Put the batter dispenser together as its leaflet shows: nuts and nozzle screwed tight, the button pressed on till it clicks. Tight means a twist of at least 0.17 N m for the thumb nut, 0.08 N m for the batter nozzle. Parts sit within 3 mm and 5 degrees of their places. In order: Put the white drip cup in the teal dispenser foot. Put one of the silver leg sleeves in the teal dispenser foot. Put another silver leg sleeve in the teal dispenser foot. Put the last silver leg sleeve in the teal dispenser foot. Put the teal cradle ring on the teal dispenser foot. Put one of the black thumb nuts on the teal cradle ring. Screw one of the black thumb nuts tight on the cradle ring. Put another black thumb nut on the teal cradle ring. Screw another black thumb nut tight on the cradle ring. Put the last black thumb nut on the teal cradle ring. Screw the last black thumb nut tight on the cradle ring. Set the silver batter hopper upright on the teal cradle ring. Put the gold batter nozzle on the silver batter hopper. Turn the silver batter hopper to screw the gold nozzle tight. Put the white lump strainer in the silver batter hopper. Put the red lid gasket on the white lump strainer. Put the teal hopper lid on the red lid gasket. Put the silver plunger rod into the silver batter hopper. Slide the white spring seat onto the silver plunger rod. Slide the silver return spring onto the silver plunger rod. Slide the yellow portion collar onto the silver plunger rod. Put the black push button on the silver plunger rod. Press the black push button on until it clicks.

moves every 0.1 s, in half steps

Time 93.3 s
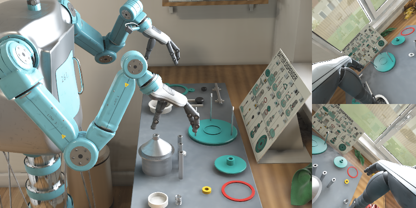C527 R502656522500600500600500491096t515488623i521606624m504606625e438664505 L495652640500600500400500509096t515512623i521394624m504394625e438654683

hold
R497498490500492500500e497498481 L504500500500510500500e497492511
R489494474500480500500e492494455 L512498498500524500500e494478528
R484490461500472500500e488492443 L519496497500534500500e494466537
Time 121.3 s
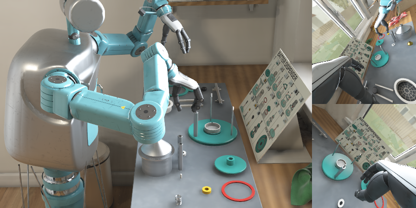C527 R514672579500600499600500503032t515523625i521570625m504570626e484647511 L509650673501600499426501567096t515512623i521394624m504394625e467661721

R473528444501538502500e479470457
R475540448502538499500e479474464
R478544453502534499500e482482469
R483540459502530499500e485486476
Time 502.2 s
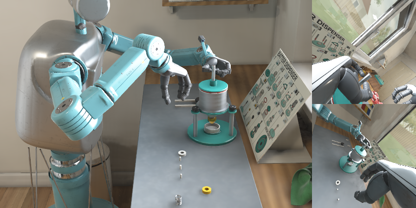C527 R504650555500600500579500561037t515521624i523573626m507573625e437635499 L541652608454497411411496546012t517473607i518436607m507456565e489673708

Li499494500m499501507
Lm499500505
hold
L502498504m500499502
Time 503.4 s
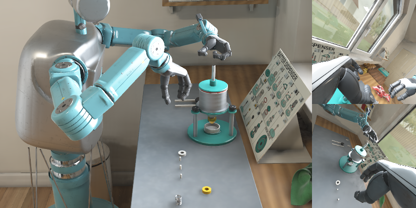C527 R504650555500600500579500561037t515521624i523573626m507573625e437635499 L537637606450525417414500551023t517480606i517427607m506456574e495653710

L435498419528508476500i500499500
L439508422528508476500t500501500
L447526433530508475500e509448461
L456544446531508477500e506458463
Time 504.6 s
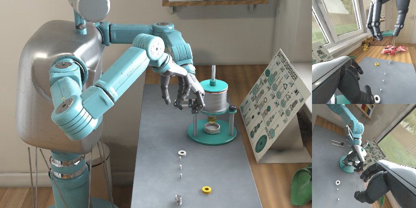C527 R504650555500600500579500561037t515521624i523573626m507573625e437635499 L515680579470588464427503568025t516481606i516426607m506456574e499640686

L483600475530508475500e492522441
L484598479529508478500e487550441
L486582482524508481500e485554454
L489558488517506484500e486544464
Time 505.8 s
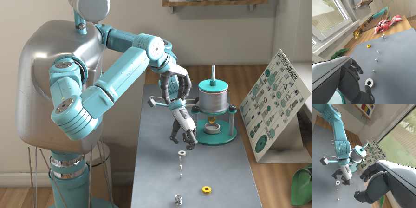C527 R504650555500600500579500561037t515521624i523573626m507573625e437635499 L511709575487598488432500574025t516481606i516426607m506456574e494654672

L500544500e489540497
L500538500
L499530498
L499518498
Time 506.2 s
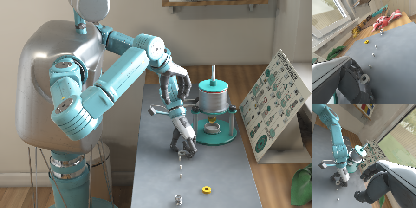C527 R504650555500600500579500561037t515521624i523573626m507573625e437635499 L511716575487598488432500574025t516481606i517426607m506456574e492661671

L500506500502500499500
hold
Lt500498500i500503500
Lt501492500i501508500
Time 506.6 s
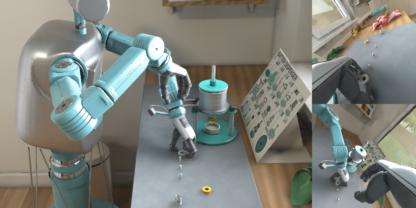C527 R504650555500600500579500561037t515521624i523573626m507573625e437635499 L511717575487599489432500574023t516480606i517428607m506456574e492661671

Lt501489500i501511500
Li501511501
Lt500492501i500505501
Lt499504500i500500499
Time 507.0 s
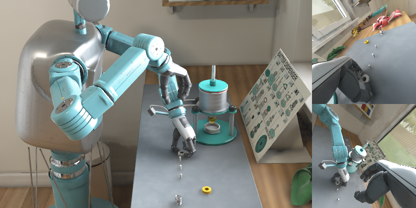C527 R504650555500600500579500561037t515521624i523573626m507573625e437635499 L511716575488599488432500574012t517473607i517435609m506456574e492661671

Lt500502499i501502498m500500497
Lt500501498i501503497
Lt500498499i501505498m500500497
Lt500497500i500504499m500500497
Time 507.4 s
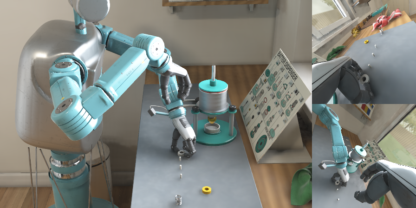C527 R504650555500600500579500561037t515521624i523573626m507573625e437635499 L511717575487599489432500574013t517474605i518435607m506456571e492661671

Lm500500497
Lm500500497
Li501505499m500500497
Lm500500497
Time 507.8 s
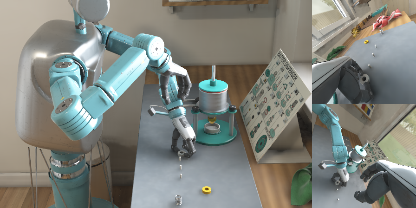C527 R504650555500600500579500561037t515521624i523573626m507573625e437635499 L511717575487599488432500574013t518473606i518435608m506456567e492661671

hold
Lm500500497
hold
hold
L500498500m500499499
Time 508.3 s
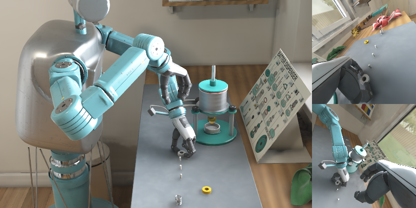C527 R504650555500600500579500561037t515521624i523573626m507573625e437635499 L511716575488599488432500574013t518473606i518435608m506456563e492661671

L500488500
L500474500t499499499i500504498
L500464500t499501500i500503499m500500501
L500462500m500501503
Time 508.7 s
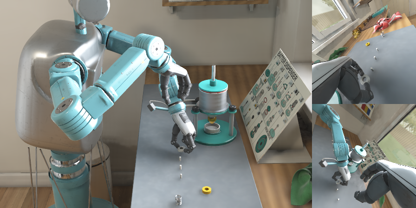C527 R504650555500600500579500561037t515521624i523573626m507573625e437635499 L511711575488599488432500574014t517474607i518436608m506455563e493659671

L500466500t499500499i500502499m500501504
L500478500
hold
hold
hold
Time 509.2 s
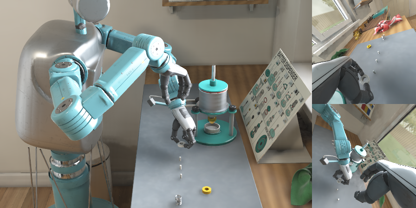C527 R504650555500600500579500561037t515521624i523573626m507573625e437635499 L511707575487599489432500574014t517475606i518436608m506456567e494656672

L503476505
L506446511
L511422512501500502500e513452511
L514408513e513440511
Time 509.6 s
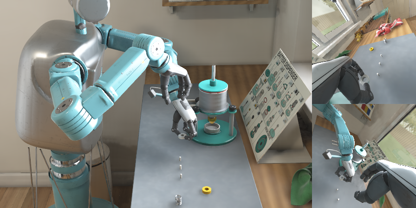C527 R504650555500600500579500561037t515521624i523573626m507573625e437635499 L512697577487599489432500574014t517475606i518436608m506456567e495651673

L515400515e511424512
L514398518e507410514
L514398518501500502500e501410515
L516400518e497418511
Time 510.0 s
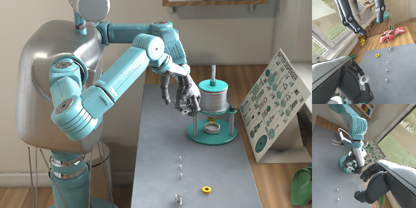C527 R504650555500600500579500561037t515521624i523573626m507573625e437635499 L515676580487598489432499574014t517475606i518436608m506456567e497634676

L517400516e491426509
L517400516e487424505
L516400518501500502500e484430504
L521406527e485442510
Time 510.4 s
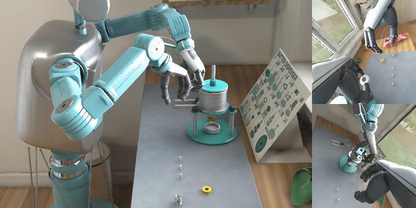C527 R504650555500600500579500561037t515521624i523573626m507573625e437635499 L519655584486598489432498573014t517475606i518436608m506456567e494618678

L537426544e491460523
L552448561501500502500
L562470571
L565488577
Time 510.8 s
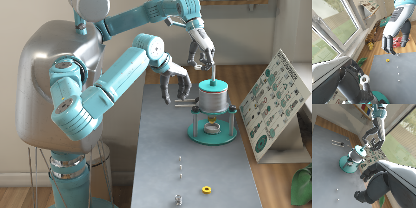C527 R504650555500600500579500561037t515521624i523573626m507573625e437635499 L529642596485598490432497574014t517475606i518436608m506456567e494613684

L566500578
L560504572
L545516551
L526524527503500501500t501499500m500500501
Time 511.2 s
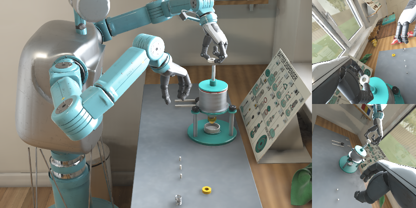C527 R504650555500600500579500561037t515521624i523573626m507573625e437635499 L541643610485598489432497574014t517475606i518436608m506456567e496617692

L512520510i500502499
Lt501498499i500503499m501500500
Lm500500499
Lt500498499
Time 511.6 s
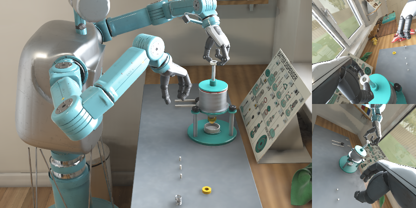C527 R504650555500600500579500561037t515521624i523573626m507573625e437635499 L542646611484598491432496574013t518474606i518436608m507456567e496618692

L499502498m500500501
L497508495m500500501
L496516493499500498500e500500504
L497528495
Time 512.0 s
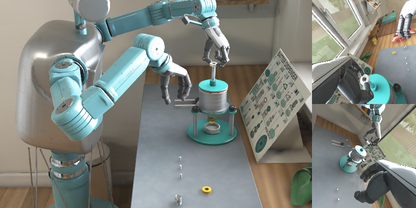C527 R504650555500600500579500561037t515521624i523573626m507573625e437635499 L542648610485598491432497574013t518474606i517436608m506456568e496619692

L501538497
L502548499
L502550499
L499542498
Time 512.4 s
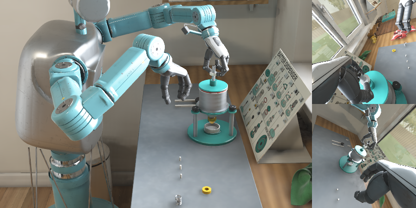C527 R504650555500600500579500561037t515521624i523573626m507573625e437635499 L542657610485598490432497574013t518474606i517436608m506456568e497623694

L500530500
L500516500
hold
hold
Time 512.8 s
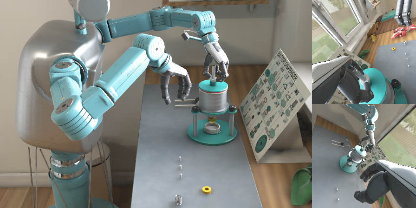C527 R504650555500600500579500561037t515521624i523573626m507573625e437635499 L542661610485598490432497574013t518474606i517435608m506456568e498625695

hold
Rt500496501i500505501m499496498
Rt500487502i498516502m498483487
Rt500477501i496526500m499472467
Rt501474498i495525497m500477458
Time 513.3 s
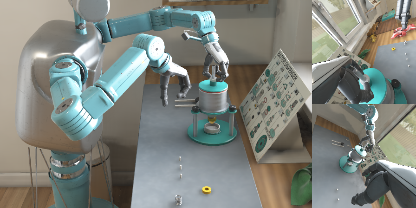C527 R504650555500600500579500561053t515504626i521594627m505549602e437635499 L542661610485598490432497574013t518474606i517435608m506456568e498625695

Rt500479497i494517496m501488465
Rm501498481
Rm501500492
Ri499502499
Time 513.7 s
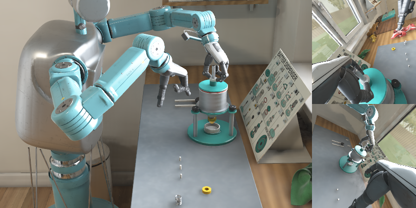C527 R504650555500600500579500561072t515488623i516605624m506544575e437635499 L542661610485598490432497574013t518474606i517435608m506456568e498625695

Lt499500500
Li500501500
Lt500501500i500499500
Lt500501500i500498500
Lt500502500i500498500
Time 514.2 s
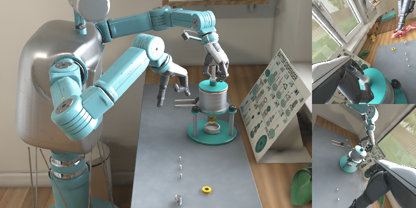C527 R504650555500600500579500561071t515488623i516603625m506544574e437635499 L542661610485598490432497574015t518475606i517434608m506456568e498625695

Lt500503500i500497500
Lt499506501i499493500m500500501
Lt499505500i499493500m500500504
Lt499503500m500500505
hold
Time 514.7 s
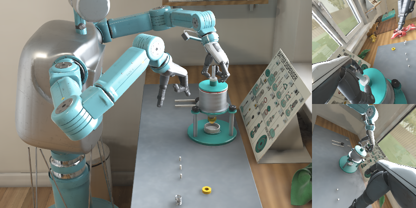C527 R504650555500600500579500561071t515488623i516603625m506544574e437635499 L542661610485598490432497574024t517481607i517427608m506456571e498625695

R501504497t501503501i499500500 L500498500m500500503
R500520482501502502500i500497501 L502482499
R501540463504504503500t501507502i500492502m500500497 L501460497
R500562444506506503500t500507501i500495500m500499500 L499436498
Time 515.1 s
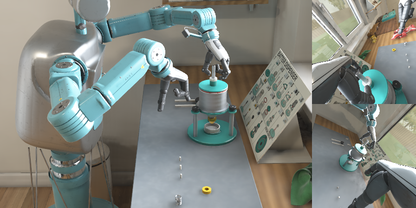C527 R504654551499600501580500560066t515491624i515599626m506544574e433636498 L542657610485598490432497573024t517481607i516426608m506456574e497623694

R500576430506506503500t500508501i500495500 L496422505e490458489
R499580426506508503500t500504500 L488430533502500499500e487456523
R499580426506508503500t500505500i500495500 L478450566503498496500
R500578428505508504500t500507498i500491493 L470468590504498495500
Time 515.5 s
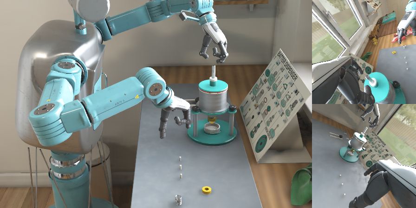C527 R504671536497600507583499555054t516499625i515594626m506543574e420637496 L540643616487599491432497573025t517481607i516426608m506456574e495616699

R499578428505508504500t500510492i500490489m500501500 L463478598504498495500
R498580427506508503500t500511487i500492487 L461484602503498496500
R499580424506508503500t500511484i500496491 L460488605503498496500e464496600
R500580428505508504500t500510488i500496492 L461492606505498497500
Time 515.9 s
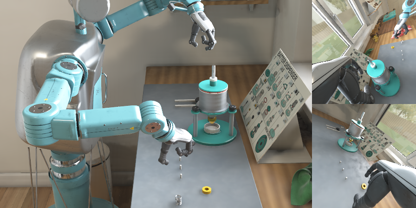C527 R504687521494599512586499550035t516513613i516581613m506544574e416637496 L532639638491599493430499572025t517481607i516426608m506456574e489615720

R500576432505506504500t500505494i501494495 L463496605505498497500
R500562444505506504500t500503498 L464500604504498498500
R500546457t501504499i501496499 L465502606504498498500
R500524478t500501500i500499500 L464506607504498495500
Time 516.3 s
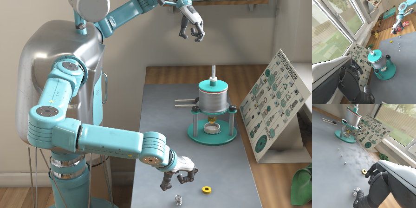C527 R504701509492598515588500547025t516519607i516575608m506544574e419639496 L524639660494600495429499571025t517481607i516426608m506456574e479618739

R501508493500502500500t500502499i500497499m500500499 L464514607504496495500e432524576
Rt500500499i500498500m500499500 L464522607505496497500e425528573
R500500500i500499500 L464530604504498498500e420532567
Rt500502500i500497500m500500499 L464536600504498498500
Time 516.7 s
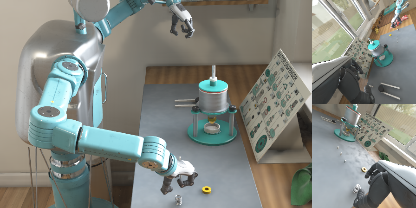C527 R504702508492598516589500546023t516520606i517573607m506543574e419639496 L517643683498600497427500569025t517481607i516426608m506456574e463624755

Rt500500501i500500501m500501500 L465536593505498497500
Rt500501500i500497499m500500499 L469530575505498497500
Rt501501500i500500501m500500501 L480524556
Ri500499500 L491514530502500499500
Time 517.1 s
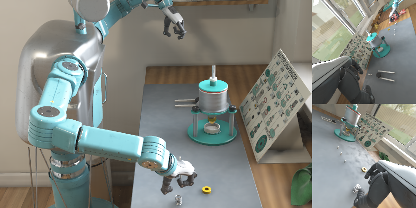C527 R504702508492598516589500546020t516522606i517571607m506544574e419639496 L511650699500600500426500568025t517481607i516426608m506456574e448630763

Ri500501500
hold
hold
hold
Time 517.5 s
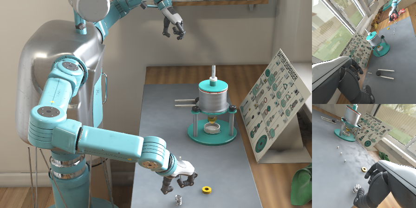C527 R504702508492598515589500546020t517522606i517572607m506544574e419639496 L510650700500600500427500568025t517481607i516426608m506456574e447631764

R501518502
R502536504
R502544504
R501542502
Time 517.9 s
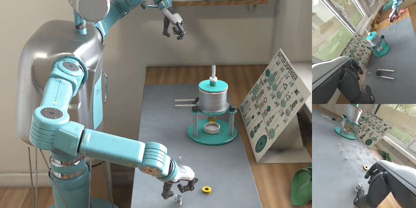C527 R504708508492598516589500546020t517522606i517572607m506544574e420640496 L511650700500600500427500568025t517481607i516426608m506456574e447631764

R501536502
R501530502
R500518500
hold
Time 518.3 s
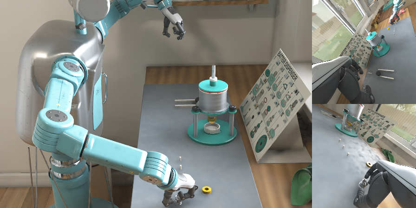C527 R504714508492598516589500546020t517522606i517572607m506544574e422642496 L511650700500600500427500568025t517481607i516426608m506456574e447631764

hold
R500500500t500502500i500498500
Rt501508500i501492500
Rt500511500i501489500
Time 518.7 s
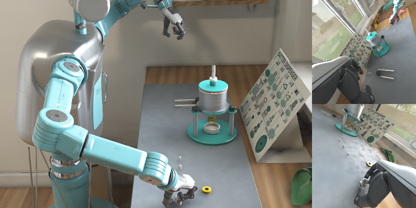C527 R504714508492598515589500546014t518526606i517567607m506544574e422642496 L511650700500600500427500568025t517481607i516426608m506456574e447631764

Rt500510500i501488500
Ri501495500
Rt500497500i500500499
Rt500495499i500499498m500500498
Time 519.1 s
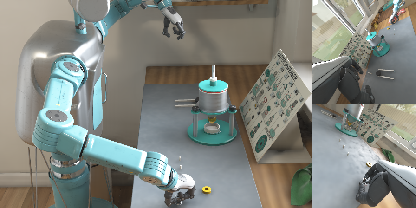C527 R504714508492598515589500546008t517530607i518562608m507544574e422642496 L510650700500600500427500568025t517481607i516426608m506456574e447631764

Rm500500497
Rt500500499i501496499m500500497
Rm500500497
R500498500m500500497
